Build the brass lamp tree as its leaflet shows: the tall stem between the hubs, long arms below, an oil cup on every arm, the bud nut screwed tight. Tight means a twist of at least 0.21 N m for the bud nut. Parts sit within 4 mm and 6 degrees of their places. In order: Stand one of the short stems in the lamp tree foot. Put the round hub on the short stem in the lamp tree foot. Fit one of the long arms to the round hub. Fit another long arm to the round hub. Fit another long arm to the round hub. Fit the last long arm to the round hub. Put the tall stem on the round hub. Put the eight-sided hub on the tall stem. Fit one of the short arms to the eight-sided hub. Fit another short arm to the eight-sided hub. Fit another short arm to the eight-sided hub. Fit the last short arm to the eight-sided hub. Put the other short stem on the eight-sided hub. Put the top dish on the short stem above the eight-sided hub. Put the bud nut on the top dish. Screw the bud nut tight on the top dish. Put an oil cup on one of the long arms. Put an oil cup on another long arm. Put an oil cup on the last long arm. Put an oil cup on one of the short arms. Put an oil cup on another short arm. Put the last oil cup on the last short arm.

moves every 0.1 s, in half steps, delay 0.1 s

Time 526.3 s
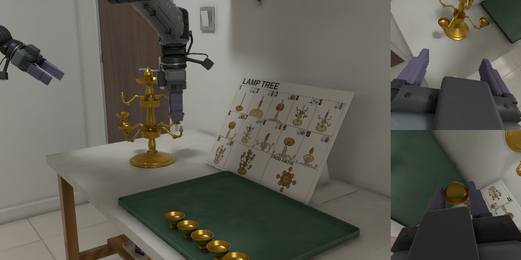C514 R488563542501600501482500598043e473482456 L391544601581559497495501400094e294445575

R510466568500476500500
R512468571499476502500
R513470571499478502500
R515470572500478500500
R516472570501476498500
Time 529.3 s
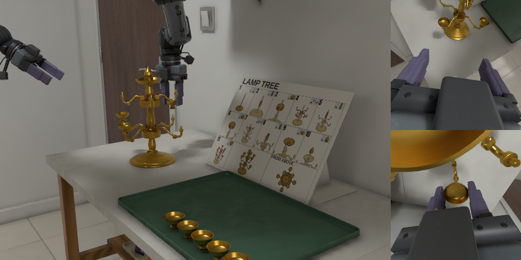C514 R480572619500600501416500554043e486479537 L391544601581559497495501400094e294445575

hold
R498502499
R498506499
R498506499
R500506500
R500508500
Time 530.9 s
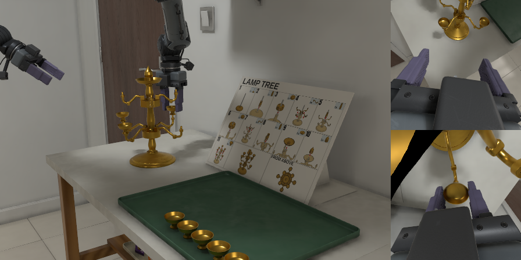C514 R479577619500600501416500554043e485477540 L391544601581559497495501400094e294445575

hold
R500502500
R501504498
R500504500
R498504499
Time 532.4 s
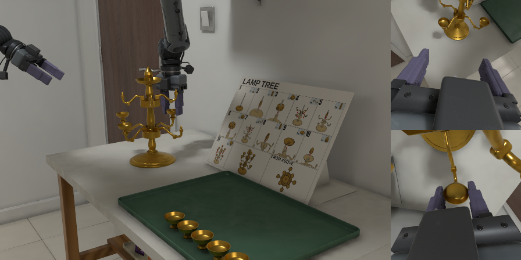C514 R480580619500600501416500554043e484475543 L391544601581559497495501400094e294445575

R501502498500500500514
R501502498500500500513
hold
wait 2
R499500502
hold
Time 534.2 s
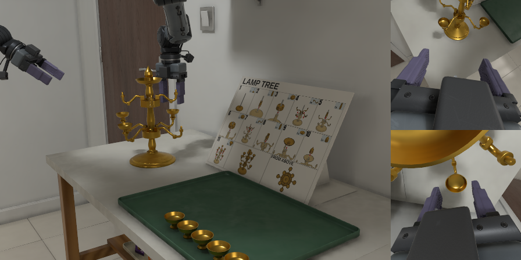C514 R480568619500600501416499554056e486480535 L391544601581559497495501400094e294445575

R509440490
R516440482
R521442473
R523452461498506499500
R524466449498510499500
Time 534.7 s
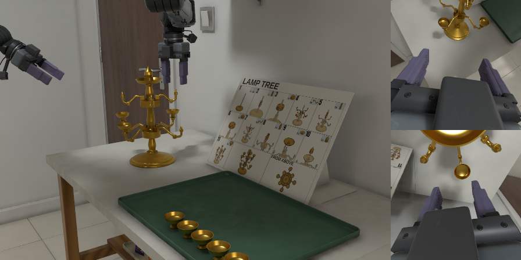C514 R483552615500600502416499554056e483484527 L391544601581559497495501400094e294445575

R524480436499514502500
R523488427499516502500
R521494425498518499500
R519498424498518499500
R512500428500520500500
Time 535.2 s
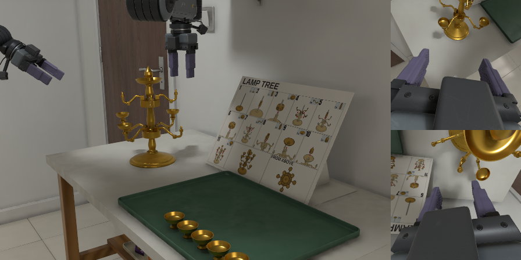C514 R491546596500600501426499567056e474490507 L391544601581559496495501400094e294445575

R502502432500522500500
R490504436498526499500
R477506438498528499500
R468508442500530500500e493496429
R463508444500530500500
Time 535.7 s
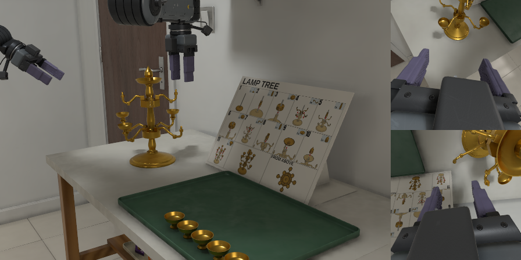C514 R488546577501600501444500583056e469491488 L391544601581559497495501400094e294445575

R462508446500530500500
R462508446500530500500
R463508444500532500500
R463508444499532502500
R463510444499530502500
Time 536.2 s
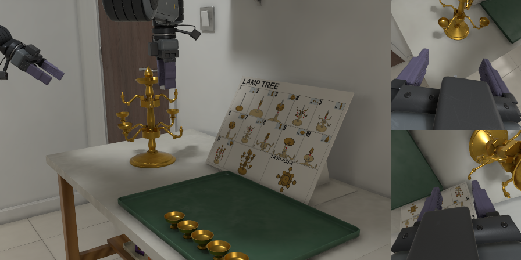C514 R478548562501600501471499596056e471487470 L391544601581559496495501400094e295445575

R467512444500528500500
R477516440499526502500
R487520440501524504500
R497528436502522507500
R508534435502518507500
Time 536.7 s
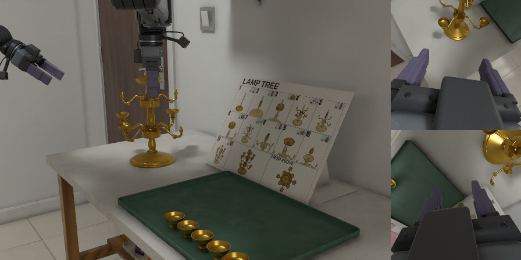C514 R472552547499600501495499600056e475483457 L391544601581559496495501400094e295445575

R511538437501518509500
R516538436503516509500e437468460
R514538435503516509500
R516540434502516507500e439472479
R516540436502516507500
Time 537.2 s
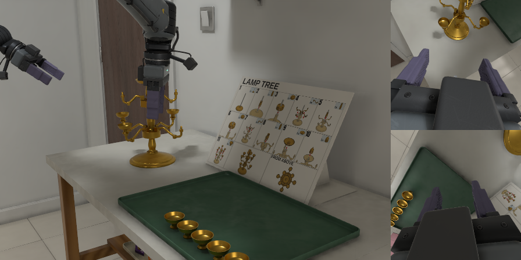C514 R475563529491600504512497599056e462474445 L391544601581559497495501400094e295445575

R514538433501516509500
R516536434501516509500
R516538434502516507500
R514538433502516507500
R514538433501516509504
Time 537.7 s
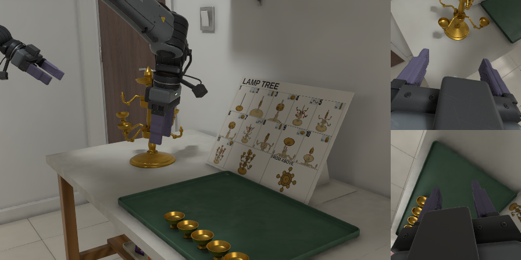C514 R480573511485598508528496596056e450469443 L391544601581559497495501400094e295445575

R516538436503518509500
R516538436503518509500e506502502
R514538435501516509500
R515538438501516509500
R518538434502516507497
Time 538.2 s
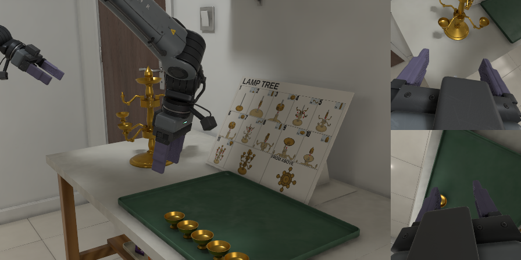C514 R484584492478597514544497590060e452469443 L391544601581559497495501400094e295445575

R518538436502516507500
R513538445502514507500
R511538457501510504500
R506542473501506504500
R504542489e523522522
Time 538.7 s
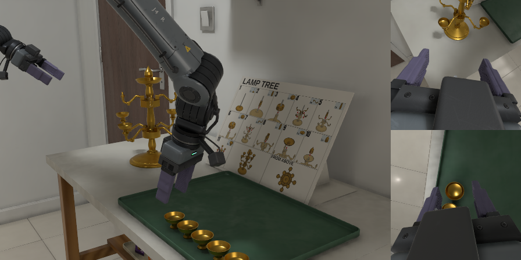C514 R488596475473594519556499583057e462473444 L391544601581559497495501400094e295445575

R503542497
R499540497
R501532498
R502522501
R500514500
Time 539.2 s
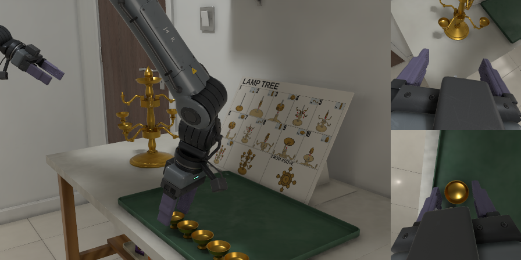C514 R488606475473594520557499582057e467477448 L391544601581559497495501400094e294445575

hold
hold
R500500500
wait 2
R500500500500500500460
R500500500500500500460
R500500500500500500460
hold
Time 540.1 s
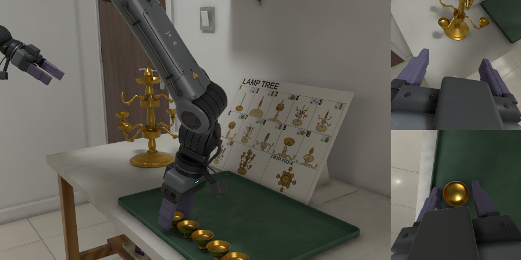C514 R488608475473594520557499582057e468478450 L391544601581559497495501400094e295445575

R500500500500500500460
R500500500500500500490
R500500500500500500490
R500500500500500500490
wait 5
R500498500
R500496500
R500488500
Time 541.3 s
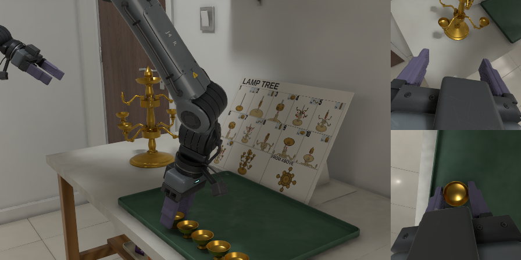C514 R488608475473594520557499582044e468478449 L391544601581559497495501400094e295445575

R500478500
R500466500
R499458502
R499458510
R499460523e471488491
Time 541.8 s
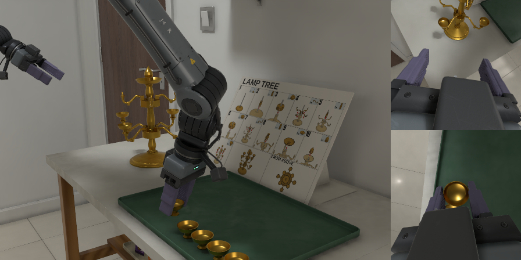C514 R488600475473594519556499583044e464474445 L391544601581559497495501400094e295445575

R500464542
R498470560
R495472570
R496472572
R496474574e487512523
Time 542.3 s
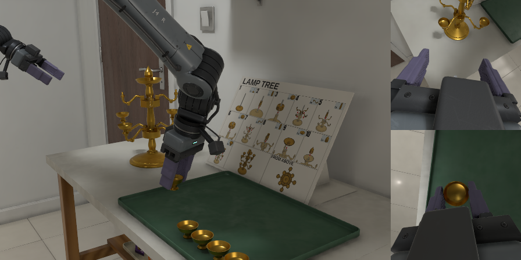C514 R487589492473594519557499582044e457474446 L391544601581559497495501400094e294445575

R495474576500498500500
R496474574
R498472575
R498472575e494518534
R497472577
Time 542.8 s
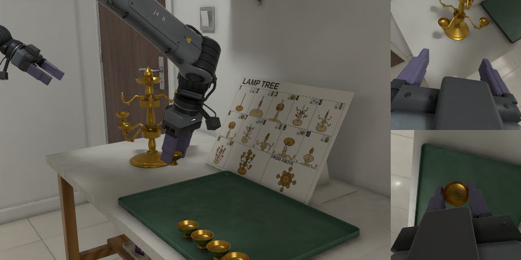C514 R487582513473594519556499583044e455478454 L391544601581559497495501400094e295445575

R497474577
R498474575500498500500
R498472575e499520544
R496472574
R496476574
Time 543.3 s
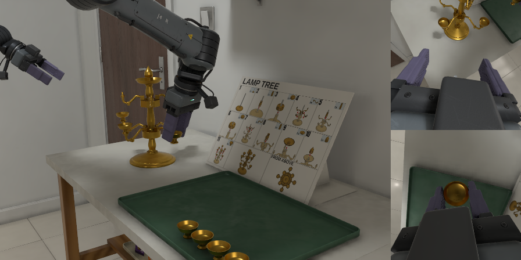C514 R486574534473594519555499583044e455483465 L391544601581559497495501400094e294445575

R502480574
R505482577500498500500
R505482577e510518562
R507484578
R507488578
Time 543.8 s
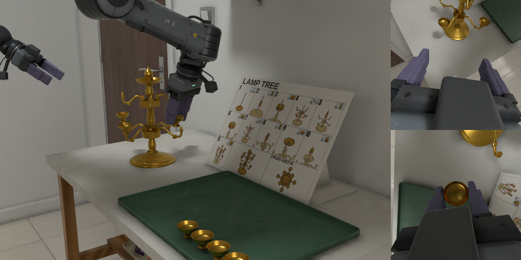C514 R487569555472594519555499584044e458488480 L391544601581559497495501400094e294445575

R512488577
R511488573
R508494568
R506500561500498500500
R503512545
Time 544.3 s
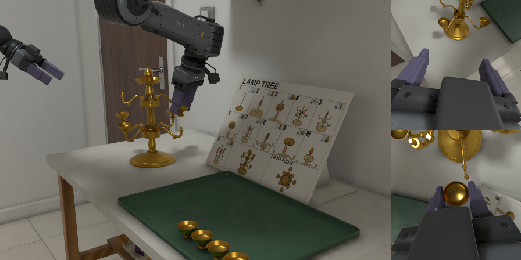C514 R490567575472594518554500584044e466491494 L391544601581559497495501400094e294445575

R502522528
R500526515
R500522508
R499512502
R500504500
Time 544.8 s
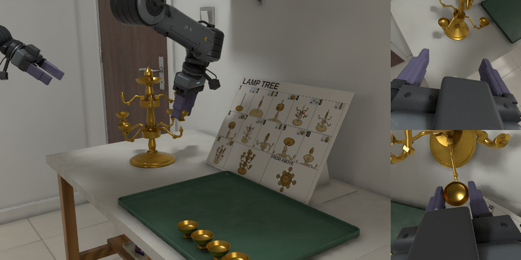C514 R490573579472594518554499584044e472491496 L391544601581559497495501400094e294445575

hold
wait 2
R498502499
R498506499
R496508499
R498508499
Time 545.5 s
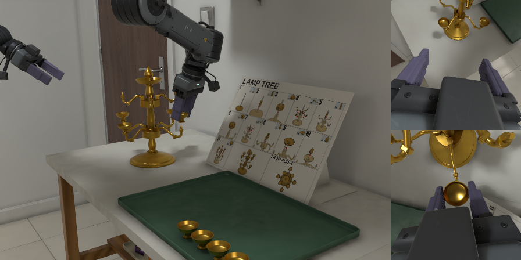C514 R489574579472594518554499584044e472491495 L391544601581559497495501400094e294445575

R498510499
R500510500
R500508500
R500504500
R500502500
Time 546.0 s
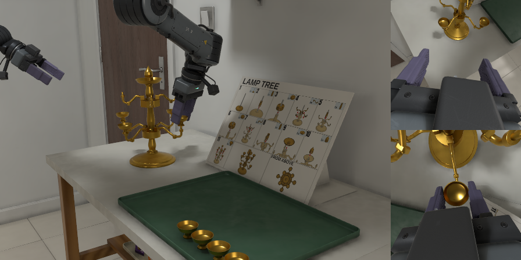C514 R489577579472594518554499584044e474491495 L391544601581559497495501400094e294445575

R500504500
R500504500
R502504501
hold
R500504500
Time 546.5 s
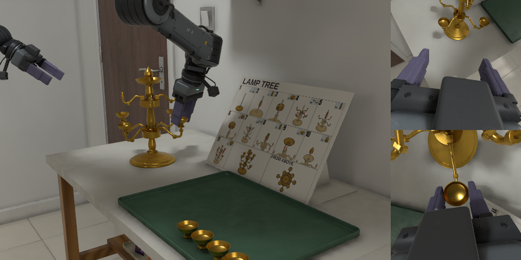C514 R489578579472594518554499584044e474491495 L391544601581559497495501400094e294445575

hold
R500504500
hold
R500502500
R500504500
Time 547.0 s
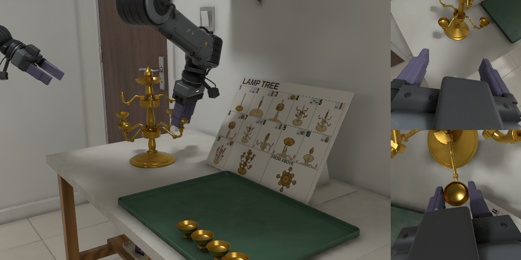C514 R489579579472594518554499584044e475491495 L391544601581559497495501400094e294445575

R500504500
R500502500
R500504500
R500504500
R500504500
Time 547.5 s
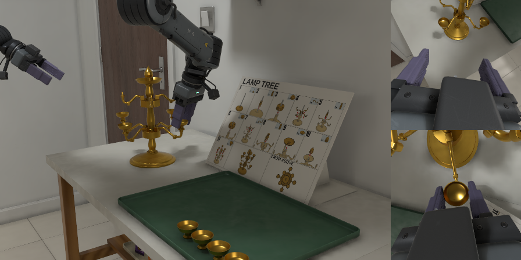C514 R489580579472594518554499584044e475491495 L391544601581559497495501400094e294445575

hold
R500500500
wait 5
R498500499500500500515
R498500499500500500512
hold
hold
hold
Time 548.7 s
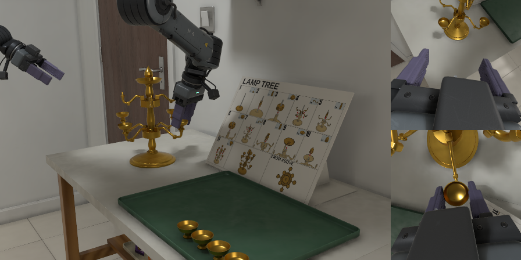C514 R489579579472594518554499584044e475491495 L391544601581559497495501400094e294445575

hold
hold
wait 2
R502496501
R502486501
R500476500
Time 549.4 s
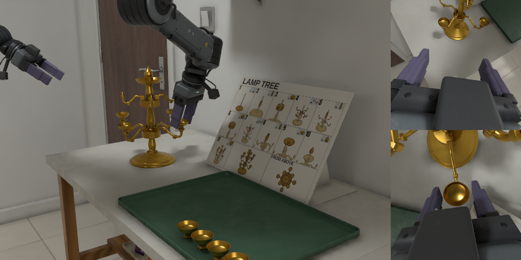C514 R489578579472594518554499584056e475491495 L391544601581559497495501400094e294445575

R499466496500502500500
R500462487
R501470471496504499500
R497482455496508499500
R494494437497512497500
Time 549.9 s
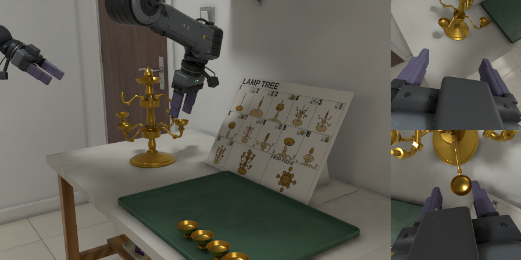C514 R489570575474595518556500583056e469491493 L391544601581559497495501400094e294445575

R493502427495514496500
R495504423493514496500
R495506423495512496500e473484433
R493508422495512496500
R493508420495514496500
